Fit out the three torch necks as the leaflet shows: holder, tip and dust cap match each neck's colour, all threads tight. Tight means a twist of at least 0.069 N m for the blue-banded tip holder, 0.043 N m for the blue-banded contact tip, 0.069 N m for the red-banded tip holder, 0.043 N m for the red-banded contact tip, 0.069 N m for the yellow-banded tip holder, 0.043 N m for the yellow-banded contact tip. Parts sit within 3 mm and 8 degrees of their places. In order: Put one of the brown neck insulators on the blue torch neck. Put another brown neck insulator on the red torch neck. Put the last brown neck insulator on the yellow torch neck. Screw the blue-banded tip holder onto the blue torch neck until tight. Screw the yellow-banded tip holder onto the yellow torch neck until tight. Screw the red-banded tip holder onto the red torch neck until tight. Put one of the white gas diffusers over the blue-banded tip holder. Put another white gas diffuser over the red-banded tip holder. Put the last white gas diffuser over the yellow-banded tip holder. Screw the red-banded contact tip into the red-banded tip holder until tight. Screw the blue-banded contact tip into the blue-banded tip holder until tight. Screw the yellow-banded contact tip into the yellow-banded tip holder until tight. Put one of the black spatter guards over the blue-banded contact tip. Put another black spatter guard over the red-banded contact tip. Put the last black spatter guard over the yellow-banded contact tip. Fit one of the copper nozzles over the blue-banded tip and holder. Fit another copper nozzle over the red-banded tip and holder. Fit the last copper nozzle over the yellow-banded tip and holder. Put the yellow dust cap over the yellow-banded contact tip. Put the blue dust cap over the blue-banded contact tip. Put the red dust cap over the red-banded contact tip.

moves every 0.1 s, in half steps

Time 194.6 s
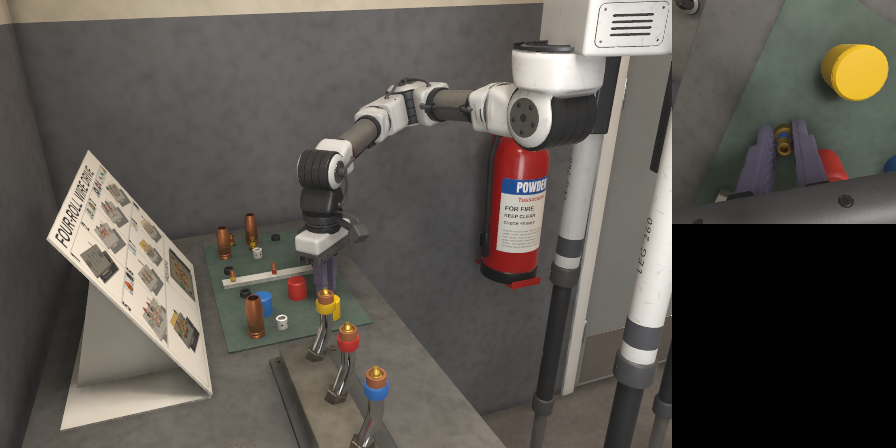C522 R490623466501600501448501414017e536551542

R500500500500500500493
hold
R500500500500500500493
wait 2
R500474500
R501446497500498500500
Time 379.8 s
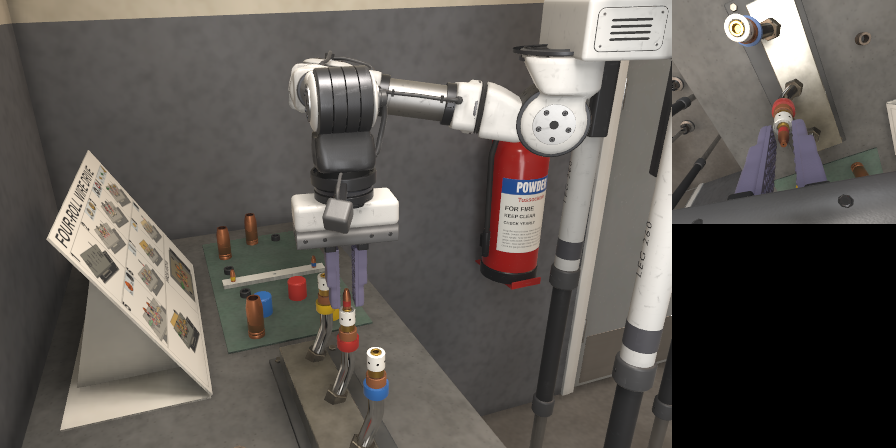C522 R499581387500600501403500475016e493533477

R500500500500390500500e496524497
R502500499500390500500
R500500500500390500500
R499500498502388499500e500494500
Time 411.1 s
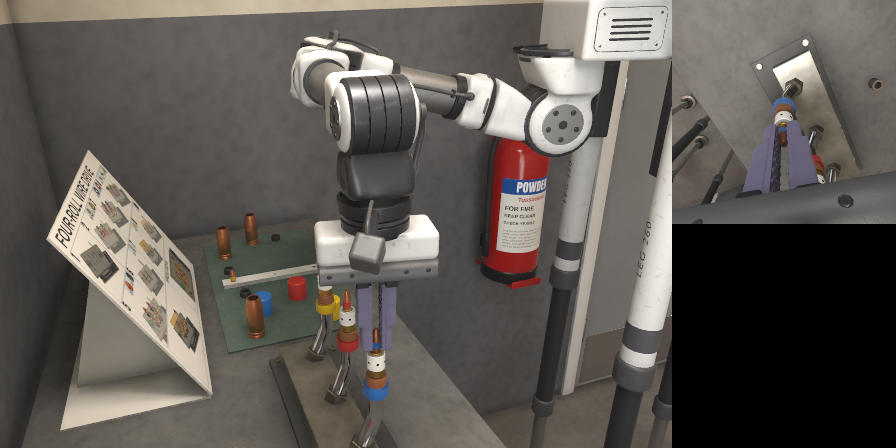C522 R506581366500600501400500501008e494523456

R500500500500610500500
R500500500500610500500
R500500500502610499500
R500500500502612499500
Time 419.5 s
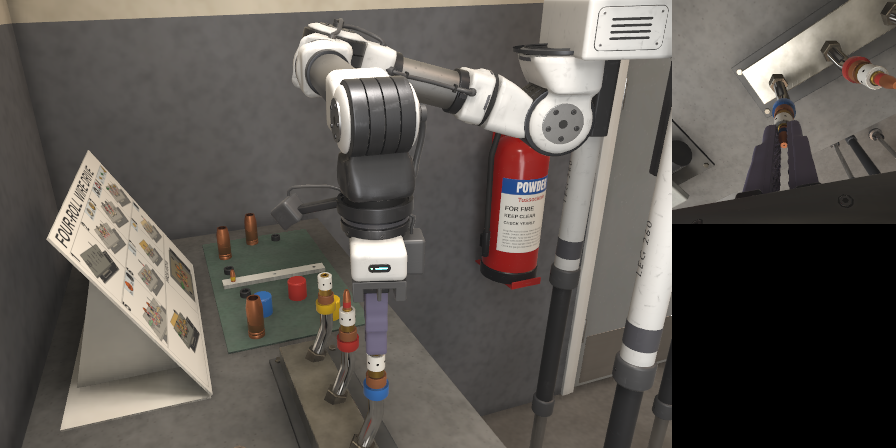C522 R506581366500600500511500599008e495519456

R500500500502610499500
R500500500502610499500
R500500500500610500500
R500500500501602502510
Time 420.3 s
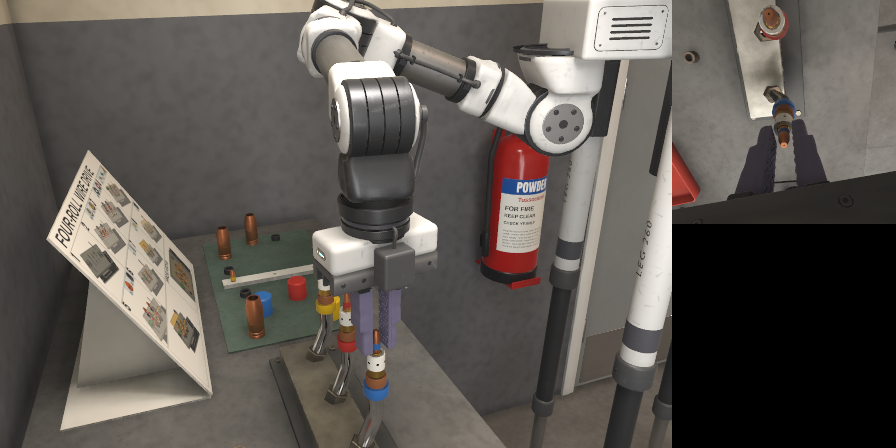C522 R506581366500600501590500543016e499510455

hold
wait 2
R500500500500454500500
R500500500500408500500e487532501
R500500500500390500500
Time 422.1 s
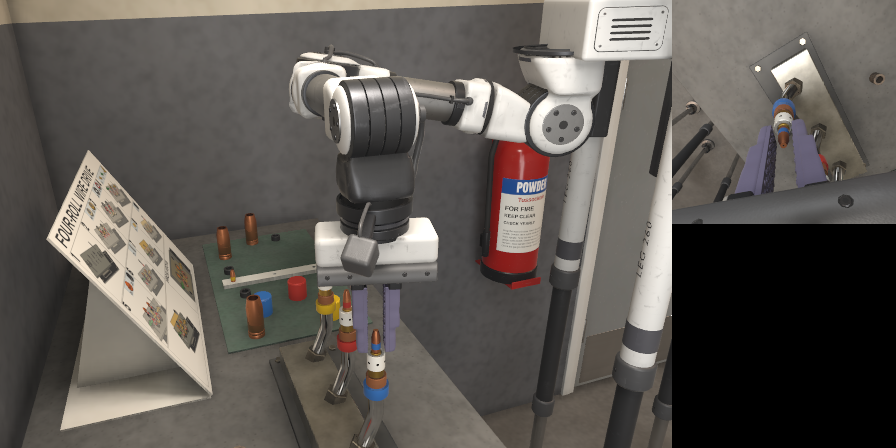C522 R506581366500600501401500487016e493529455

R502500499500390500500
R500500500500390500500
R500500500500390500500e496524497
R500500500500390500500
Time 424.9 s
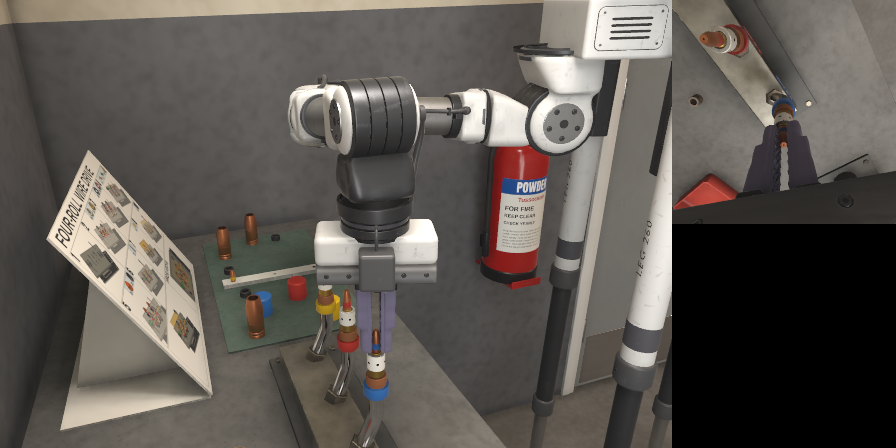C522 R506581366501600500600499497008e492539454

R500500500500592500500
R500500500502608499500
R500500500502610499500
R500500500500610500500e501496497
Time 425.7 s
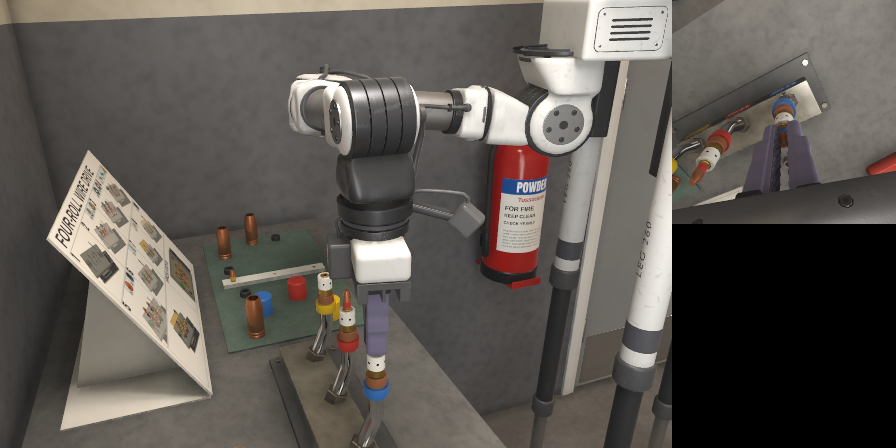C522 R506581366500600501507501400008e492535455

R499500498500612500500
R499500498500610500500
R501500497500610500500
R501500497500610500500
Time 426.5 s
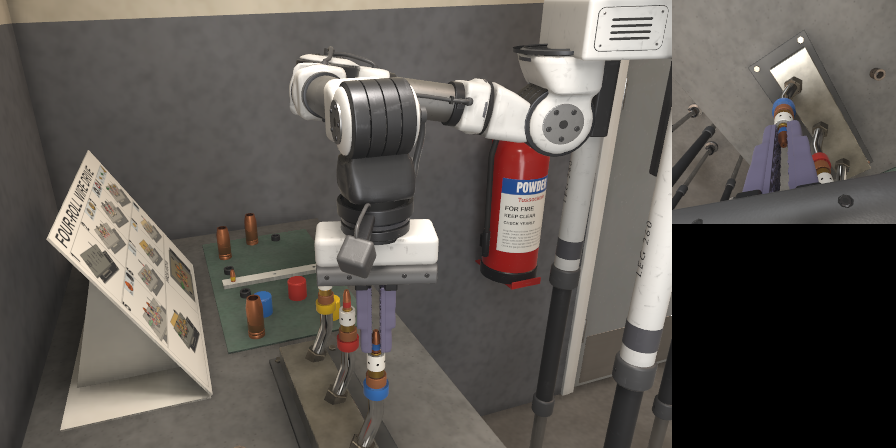C522 R506581366500600501400500502008e493528455

R499500498500612500500
R499500498500612500500
R499500498501610502500
R499500498501610502500
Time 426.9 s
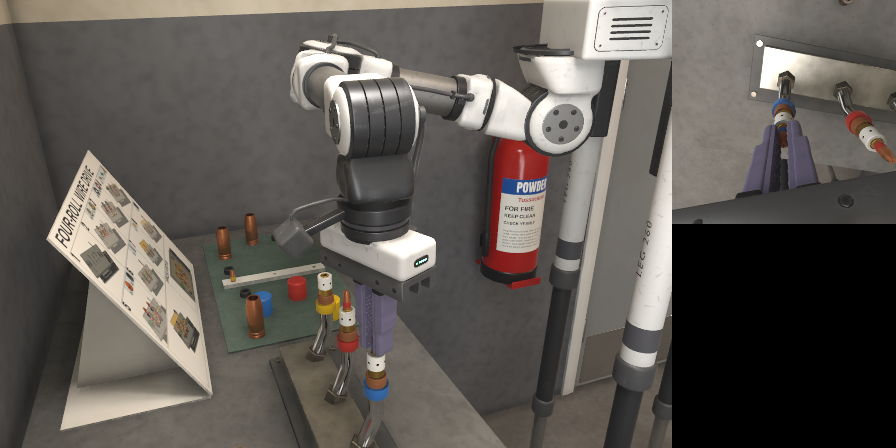C522 R506581366501600501442499581008e494524456

R499500498500610500500
R499500498500610500500
R499500498501612502500
R499500498501612502500
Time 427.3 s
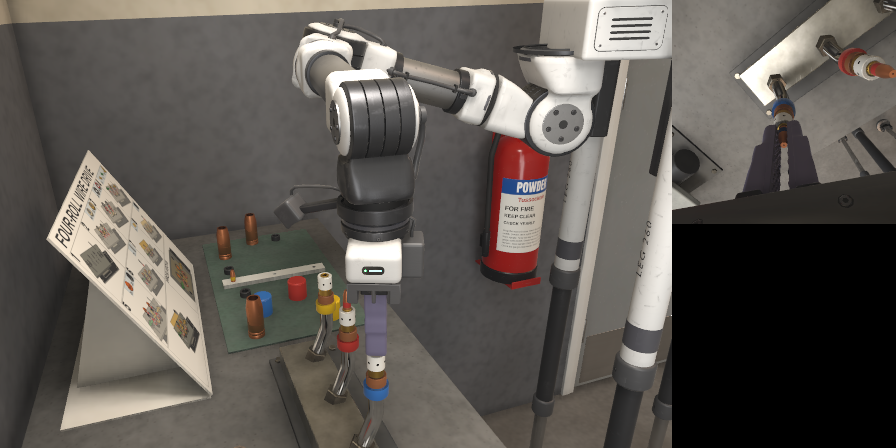C522 R506581366501600501521499598008e496518456

R499500498500610500500e506480499
R499500498500610500500
R499500498501602502510
R500500500501564502508
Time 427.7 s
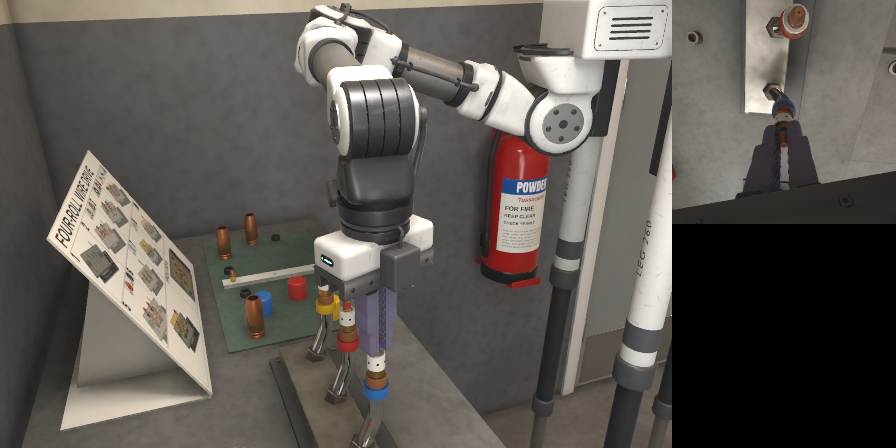C522 R506581366500600501585499553008e497513455

R500500500500524500500
hold
R498500501
hold
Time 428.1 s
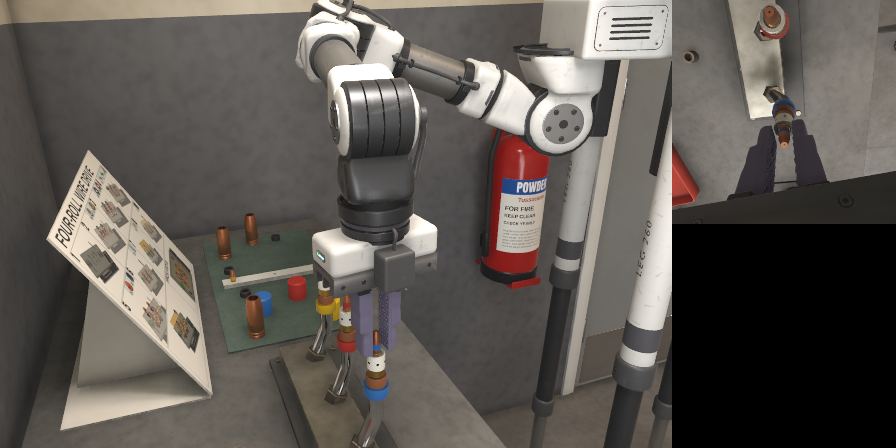C522 R506581366500600501590499543016e498512455

hold
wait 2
R500500500500454500500
R500500500500410500500
R500502500499392498500
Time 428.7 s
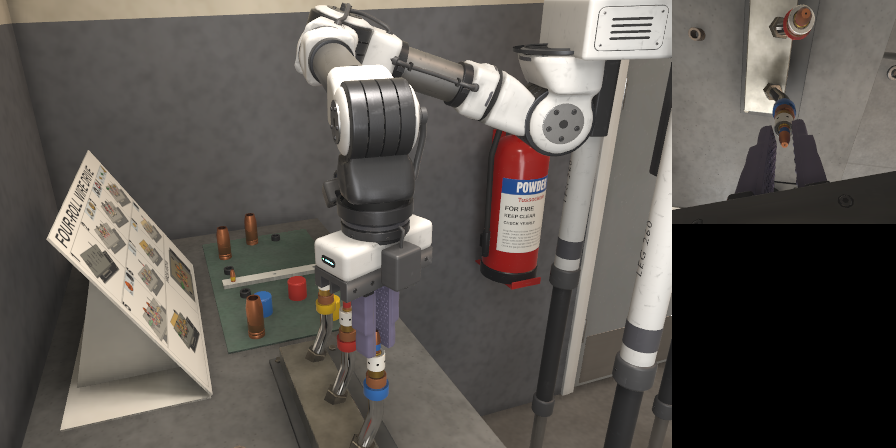C522 R506581366500600501571499570016e497514455

R500500500500392500500
R500500500500392500500
R502500499500392500500e491532500
R499500498500392500500
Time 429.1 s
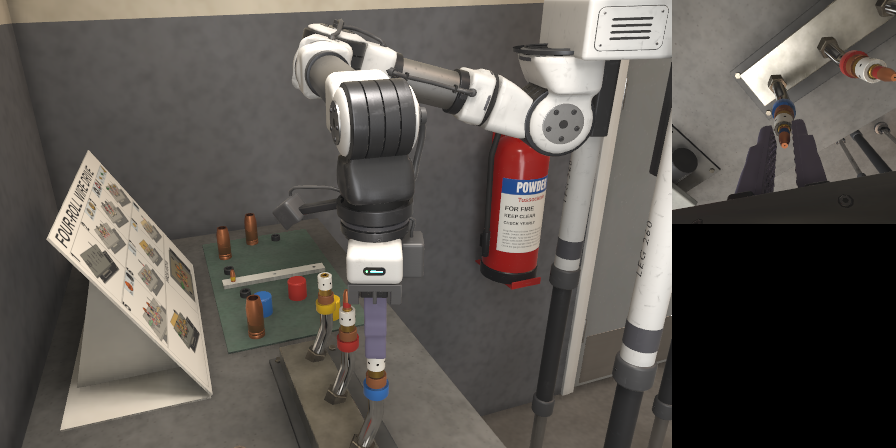C522 R506581366500600501498499600016e495520455

R500502500500390500500
R500500500500390500500
R500500500499392498500
R500500500499392498500
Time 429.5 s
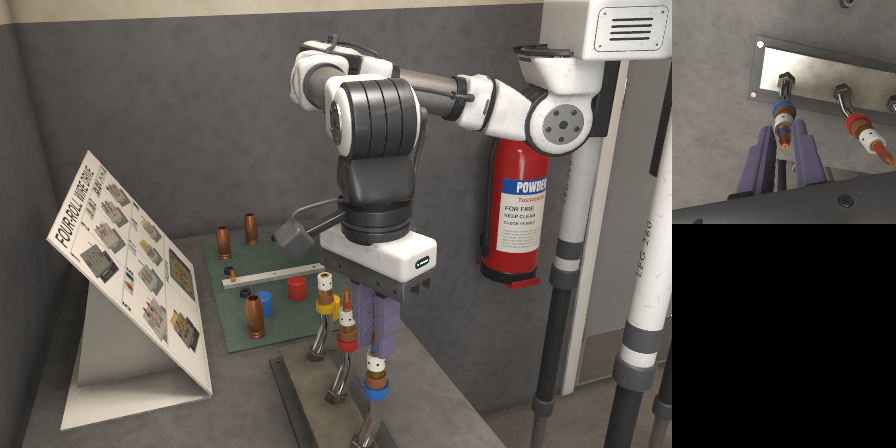C522 R506581366501600501426500567016e494525455

R500500500500392500500
R500500500498392501500
R500500500498392501500
R500500500500392500500e496524500
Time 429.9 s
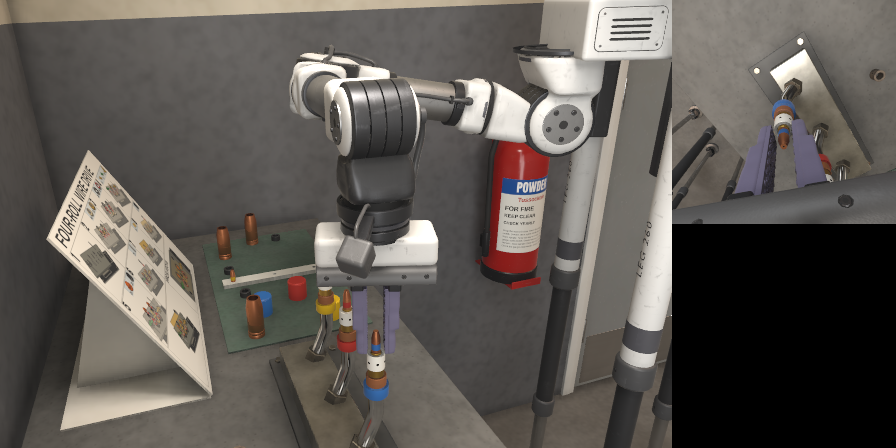C522 R506581366500600501400500502016e493529455

R500500500500390500500
R500502500500390500500
R500500500500392500500
R502500499500392500500
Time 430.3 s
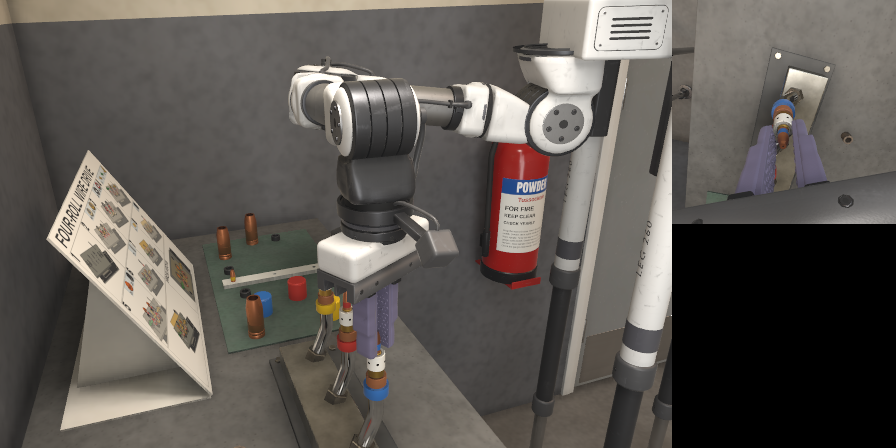C522 R506581366500600500438501422016e492533455

R500500500500392500500
R500500500500392500500
R500500500500392500500e498520496
R500500500500390500500
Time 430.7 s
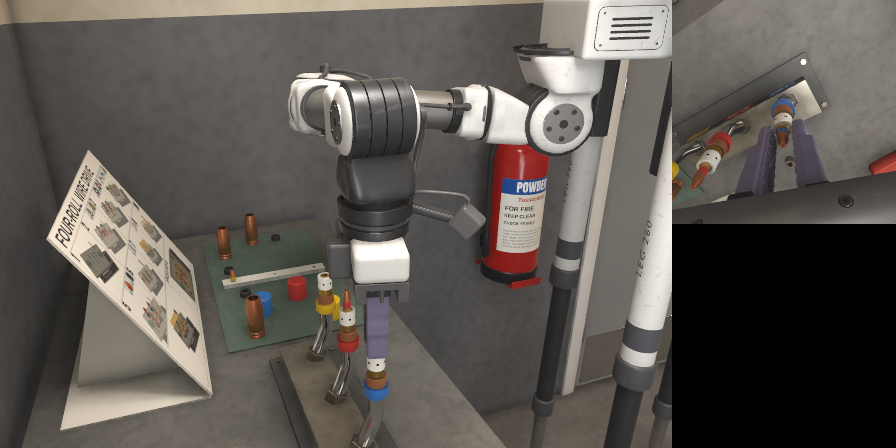C522 R506581366500600500514500401016e492536455

R500502500500398500500
R500500500500436500500
hold
hold
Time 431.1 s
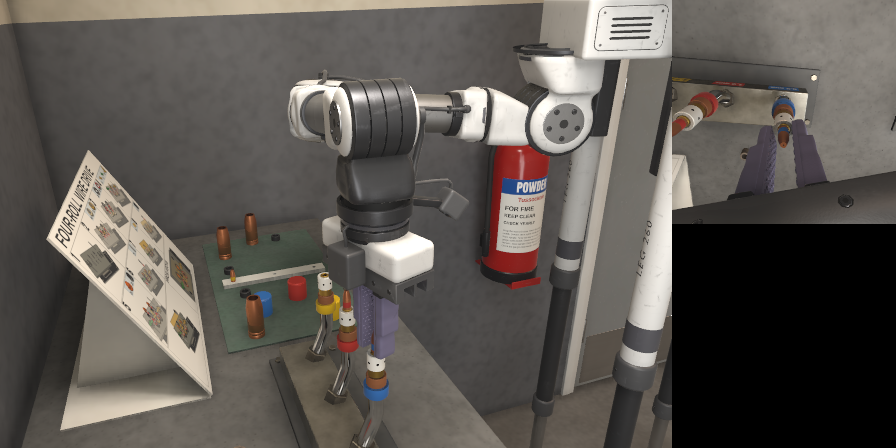C522 R506582366500600501559500419016e492538454

R500500500500500500493
hold
hold
R500500500500502500496
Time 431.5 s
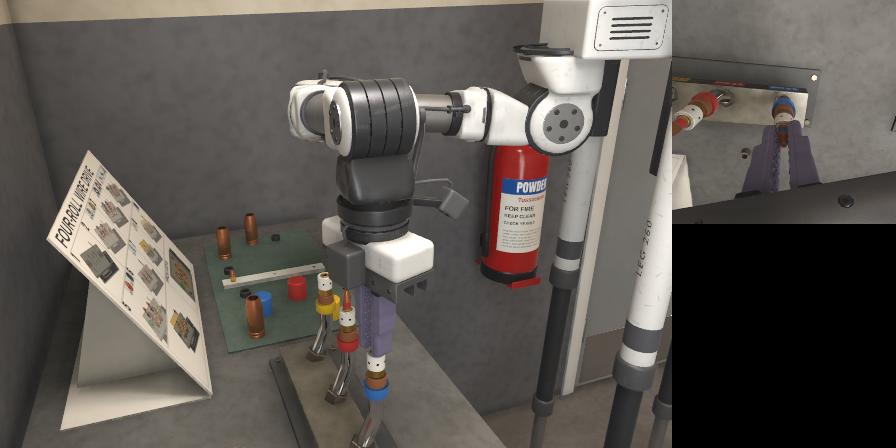C522 R506582366500600501559500419009e492537454

hold
R502500499500500500497
R502500499500500500497
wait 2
R500500500500544500500
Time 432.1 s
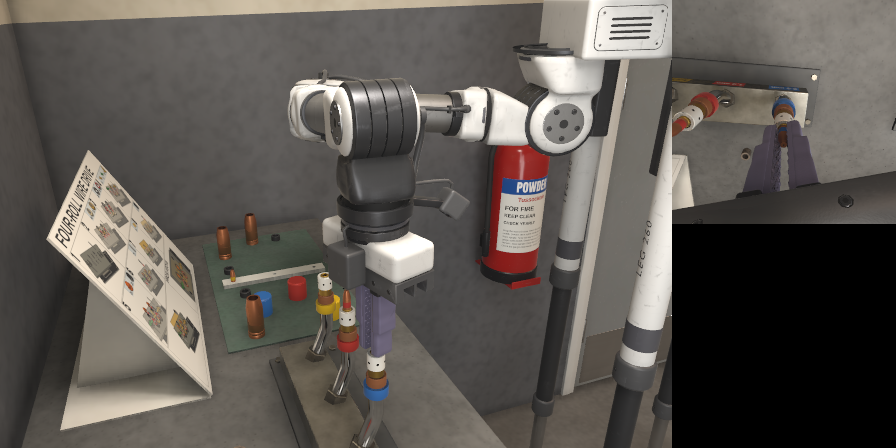C522 R506582366500600501559500419008e492537454

R500500500500590500500
R502500499500608500500
R502498499500608500500
R502498499500608500500
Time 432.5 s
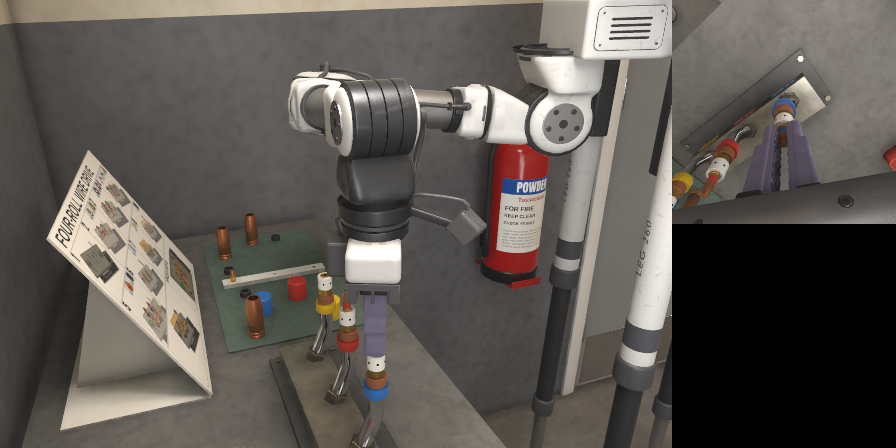C522 R506582366500600501490501401008e492535455

R502498499500608500500
R501498497500608500500
R501496497500608500500e502490499
R501496497500608500500
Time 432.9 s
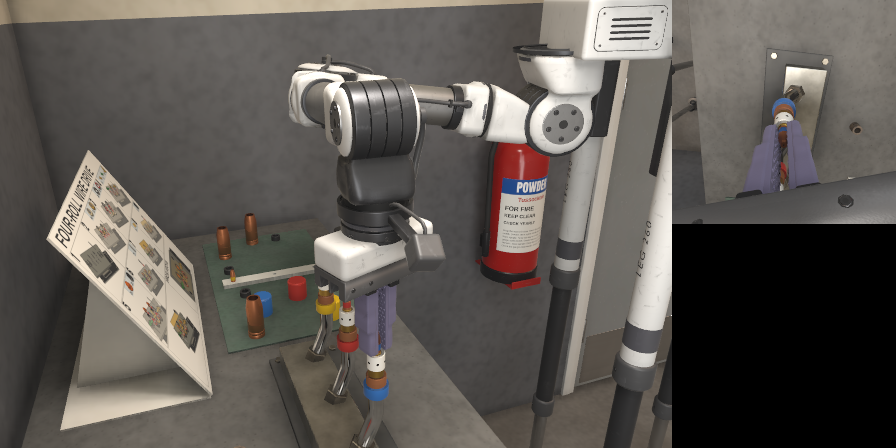C522 R506582366500600501415501447008e493532455

R501496497500608500500
R501496497500610500500
R501496497498610501500
R499496498498608501500
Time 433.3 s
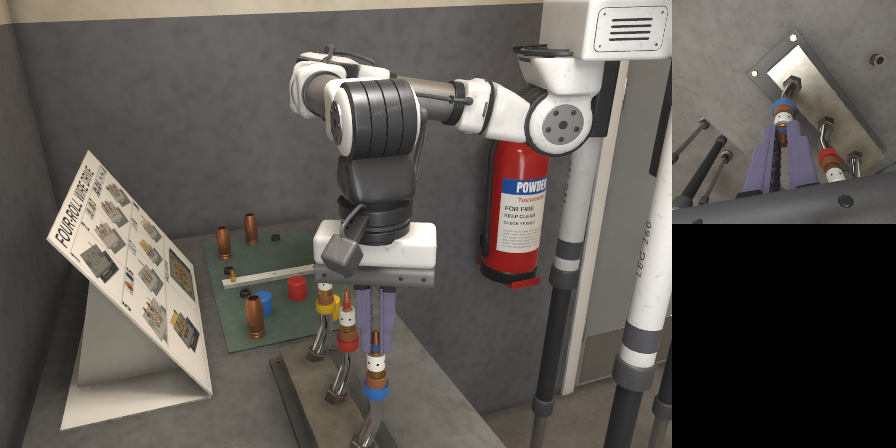C522 R506582366500600501403500526008e493528455

R499496498500608500500
R499496498500608500500
R499496498500608500500
R499496498500610500500
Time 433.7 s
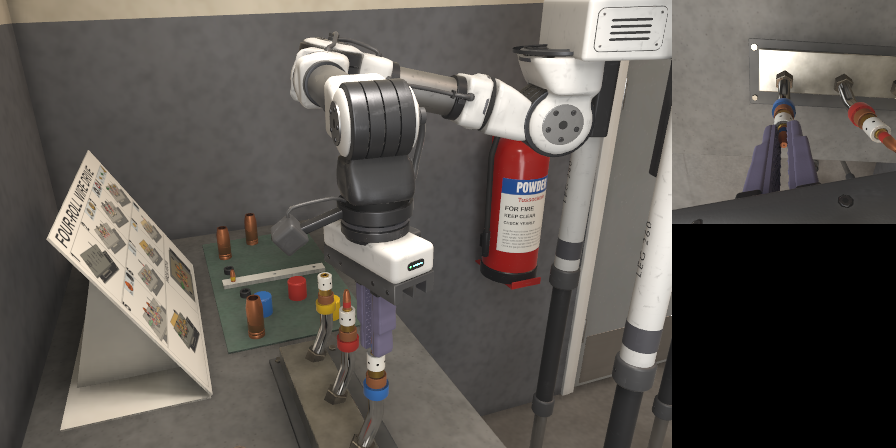C522 R506582366501600501452500588008e494524456

R499496498501610502500e504480500
R499496498501608502500
R500496500500600500500
R502496499500564500500
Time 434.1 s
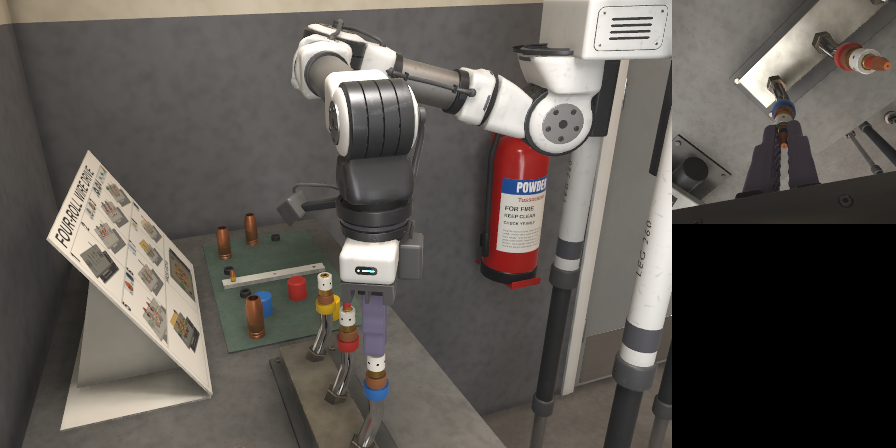C522 R506581366501600501525499597008e495519456

R502496499500524500500
hold
hold
R500498500500500500512
hold
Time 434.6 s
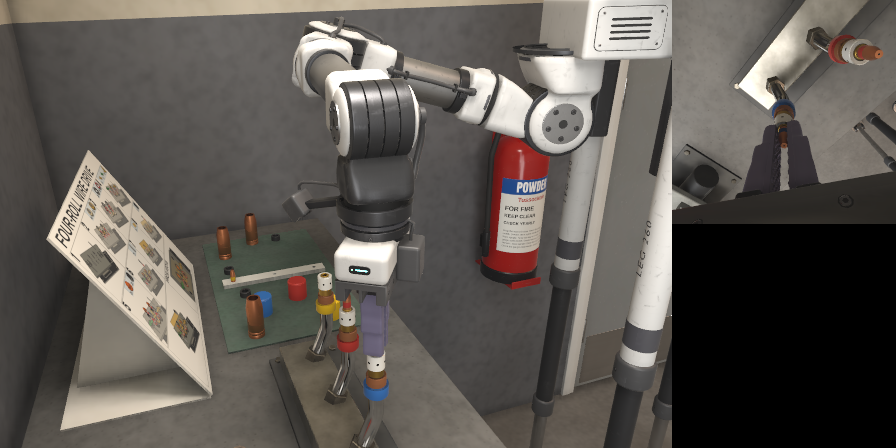C522 R506581366500600501530499595008e495518456

hold
hold
R500494500
R500474500
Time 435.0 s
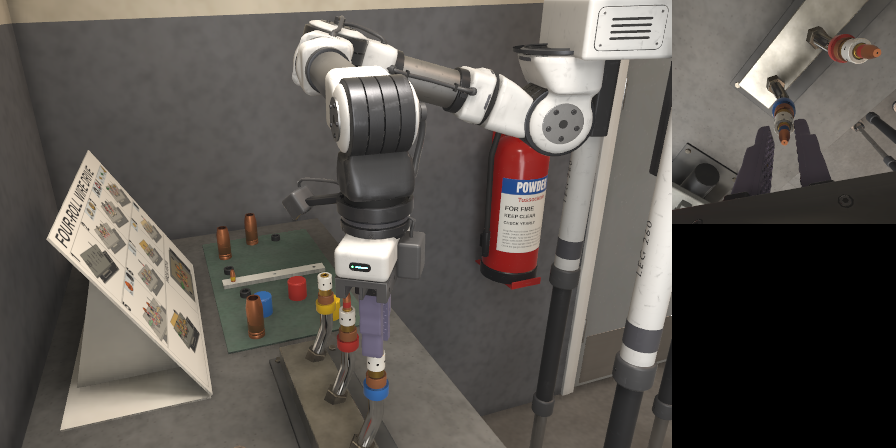C522 R506581366501600501530499595020e496518456

R498448501500498500500
R493428512500492500500
R486422526500482500500
R470456554500472500500
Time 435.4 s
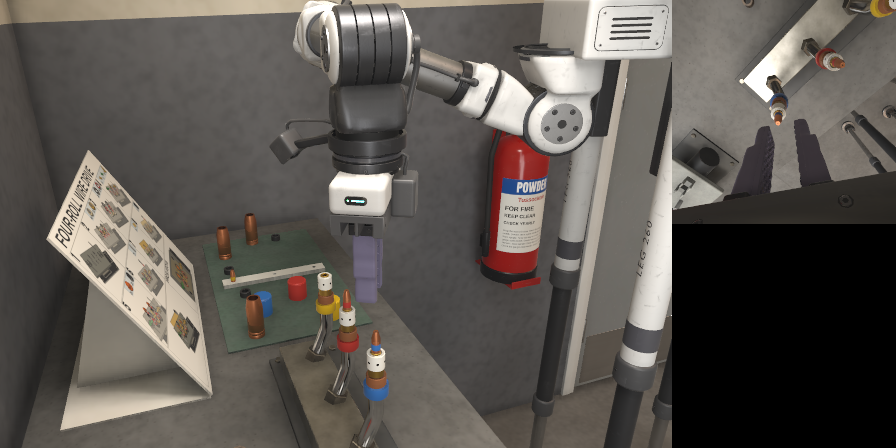C522 R504565370500600500520499598020e497512459

R454498581500464500500
R448524593500460500500
R448530593500460500500e497538592
R452534591500460500500e501542588
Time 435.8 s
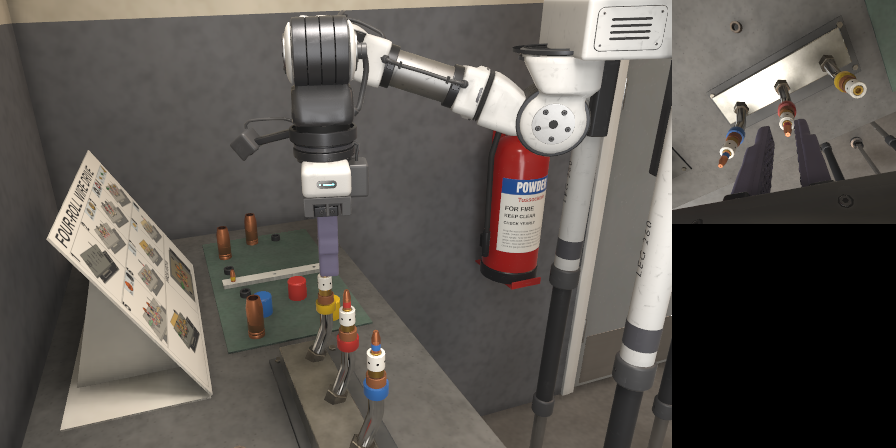C522 R493570390500600500491500600020e497517478

R452536591500460500500e507540585
R450536592500460500500
R450536592502460499500
R451536589503460501500
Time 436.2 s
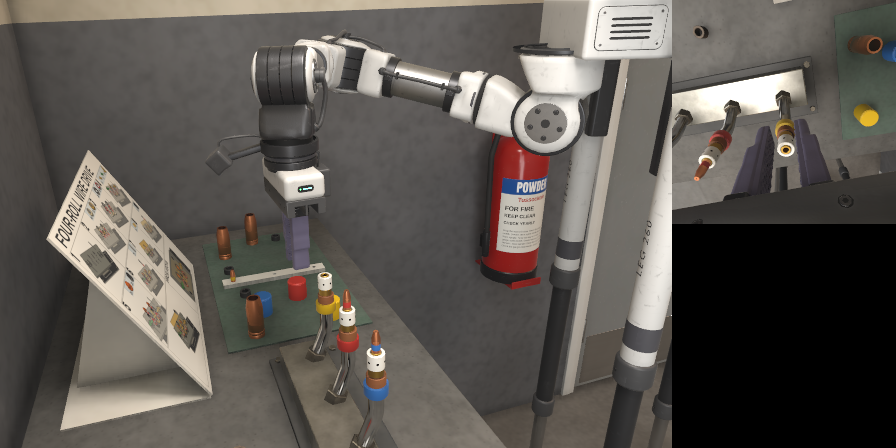C522 R482578409501600501462500592020e499525496

R451534589501460502500
R450536592500460500500
R450536592500460500500
R449536590500460500500
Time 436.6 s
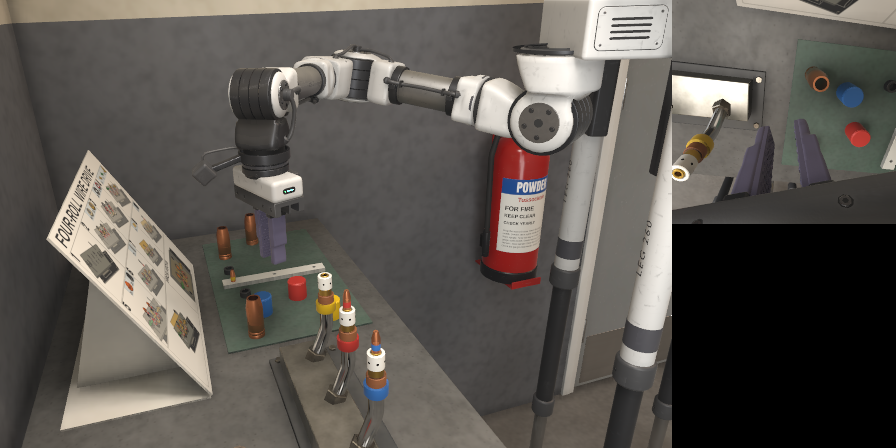C522 R471586429501600500436500577020e505532511

R449534590500460500500
R451536589501458502500e531530547
R451536589501458502500e528534540
R449536590502460499500
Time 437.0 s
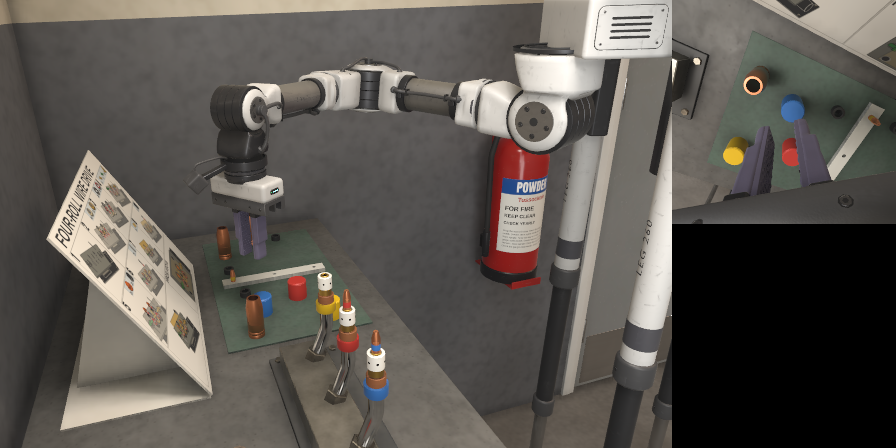C522 R462593446500600500418500557020e512539522

R450536592502460499500
R452538591501460502500
R453540588501460502500
R455546583500460500500
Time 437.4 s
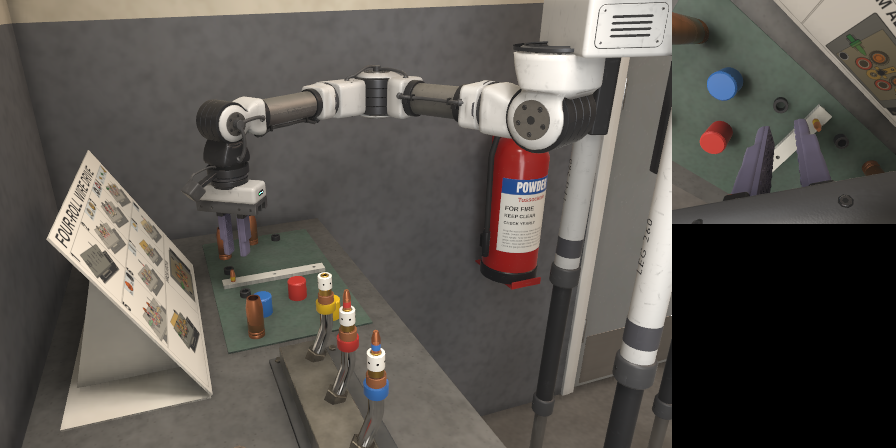C522 R450602469501600501404501526020e518543528

R459550572500460500500
R473548550500468500500
R485542525501476502500
R495526509
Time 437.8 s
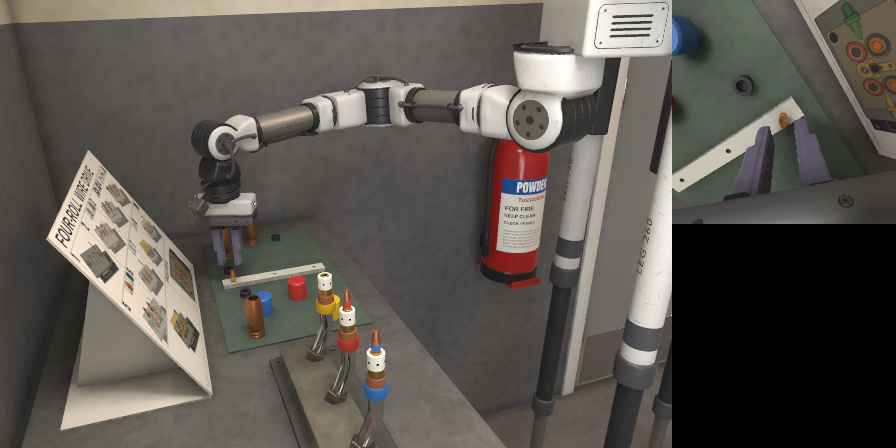C522 R445612478501600500400501505020e519548529

hold
R499498498500500500500
R499498498
hold
R500502500
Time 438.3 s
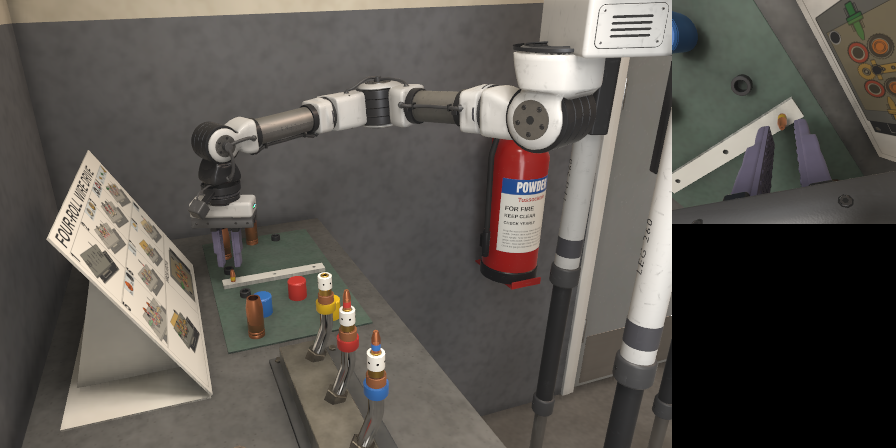C522 R445612478501600500400501505020e519549529

R502512499
R502522499
R502528499
R502528499
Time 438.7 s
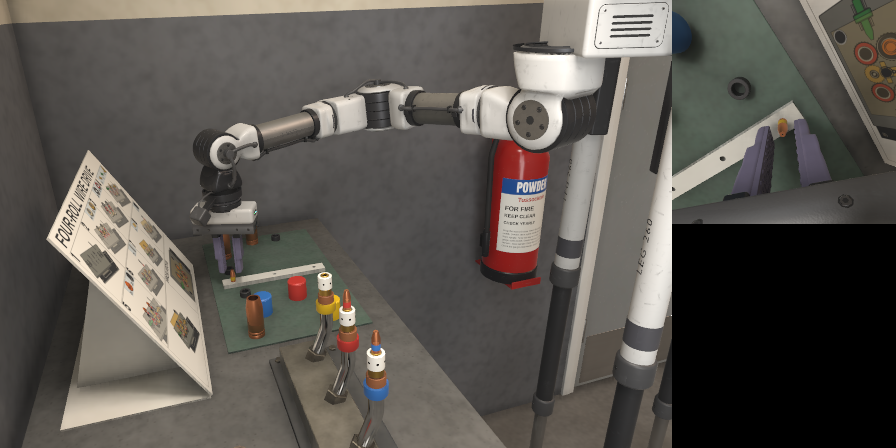C522 R445616478501600501400501505020e519551529

R500522500
R500514500
R500508500
hold
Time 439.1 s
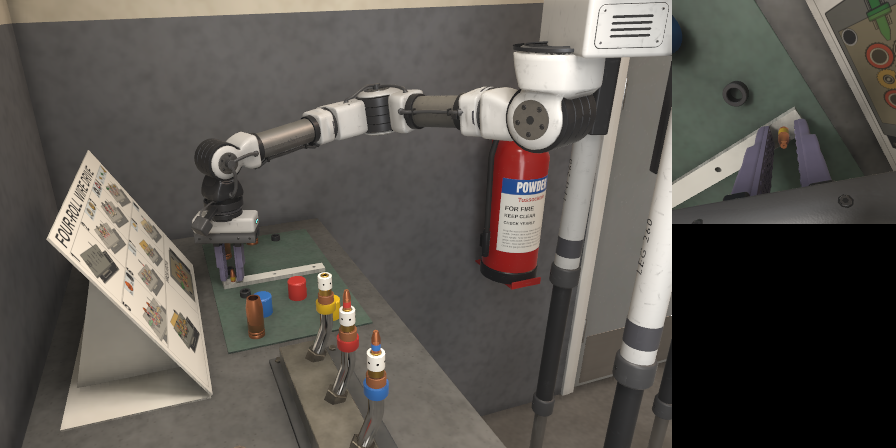C522 R445620478501600501400501505020e519552529

hold
R500500500500500500492
hold
hold
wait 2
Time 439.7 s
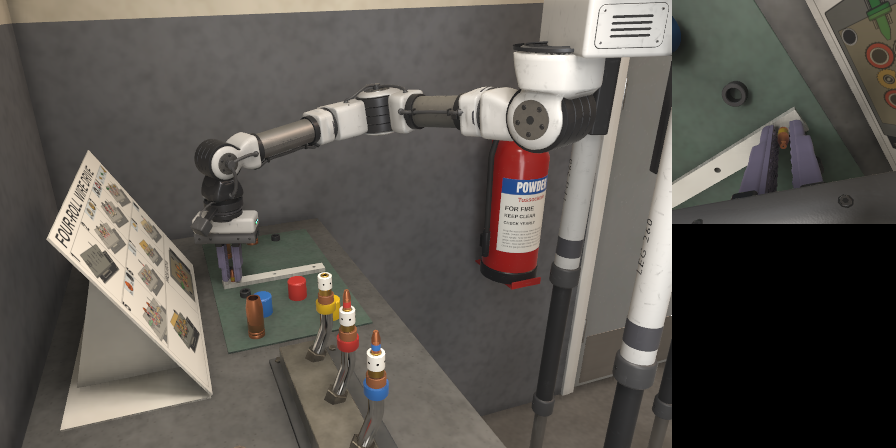C522 R445620478501600501400501505012e519552529

R500500500500500500495
hold
R500500500500500500497
hold
R500500500500500500497
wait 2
R503476496
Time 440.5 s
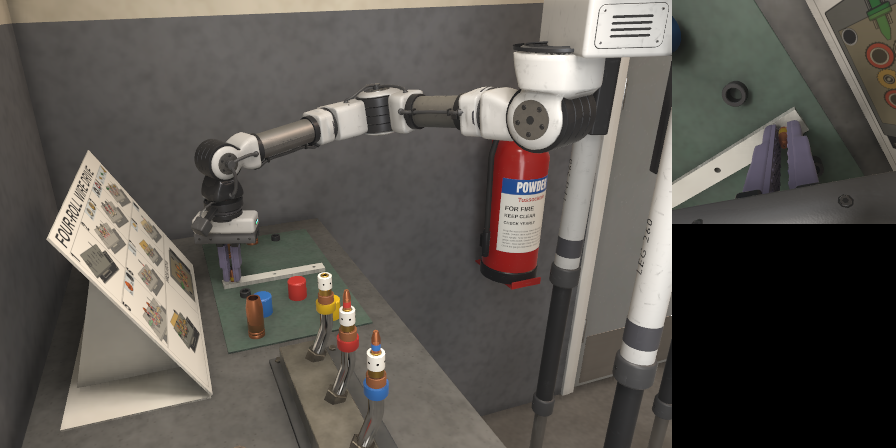C522 R445619478501600501400501505008e519552529

R508454489500498500500e502486504
R522440468500488500500
R536438446500474500500
R546440432500460500500
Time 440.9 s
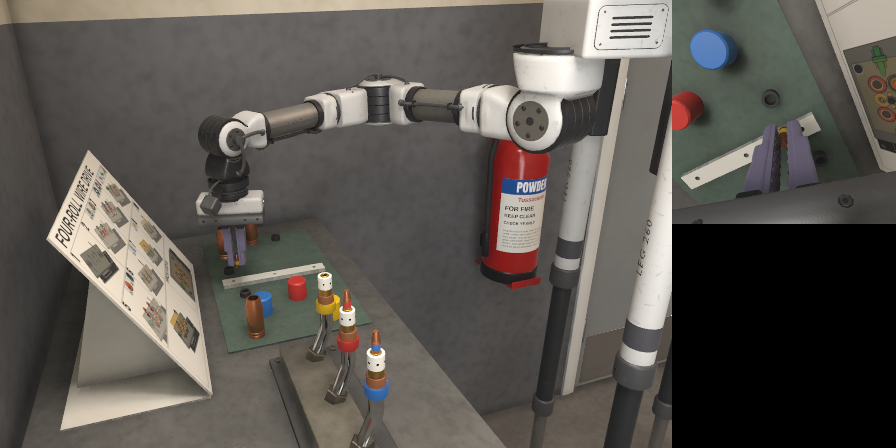C522 R451606469500600501400500491008e519548529

R551448425499450498500
R552452423499444498500
R552454423500442500500
R552456423500444500500
